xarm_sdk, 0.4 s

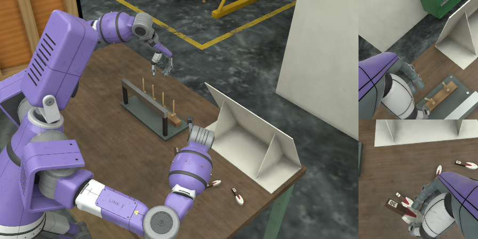R 461 -142 165, -54 47 -70, 78 -4 -63, 22, tips 15 29 124, 24 66 125, 6 66 125, -10 43 56. L 558 247 267, -24 -9 -97, -97 -7 25, 31, tips 15 -24 124, 24 -70 125, 6 -70 125, -10 -40 66. Base. Camera 51 -948 1173, 33 67 -67, 90 -44 2
right.set_servo_cartesian([460.9, -142.1, 164.5, -138.2, -20.1, 69.9])
right.set_gripper_position(194)
right.move_thumb(15.4, 29.4, 123.7)
right.move_index(23.9, 66.3, 125.1)
right.move_middle(5.9, 66.3, 124.9)
right.move_ring(-10.0, 42.7, 55.6)
left.set_servo_cartesian([558.2, 246.7, 267.4, 165.5, -3.9, -84.7])
left.set_gripper_position(277)
left.move_thumb(15.2, -23.8, 124.1)
left.move_index(23.8, -70.2, 125.2)
left.move_middle(5.9, -70.0, 125.1)
left.move_ring(-9.9, -40.3, 65.9)
base.move(0.0, 0.0, 0.0)

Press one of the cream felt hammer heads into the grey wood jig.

right.set_servo_cartesian([456.6, -107.1, 180.4, -126.5, -19.2, 57.3])
right.set_gripper_position(59)
right.move_thumb(16.5, 42.5, 119.7)
right.move_index(22.9, 59.4, 123.2)
right.move_middle(5.8, 60.3, 122.9)
right.move_ring(-9.9, 42.7, 55.5)
left.set_servo_cartesian([544.9, 217.3, 267.9, 168.5, -5.0, -100.9])
left.set_gripper_position(276)
left.move_thumb(15.3, -23.6, 124.1)
left.move_middle(5.8, -70.2, 125.2)
left.move_ring(-9.9, -40.4, 65.9)
base.move(0.1, 0.1, 0.0)
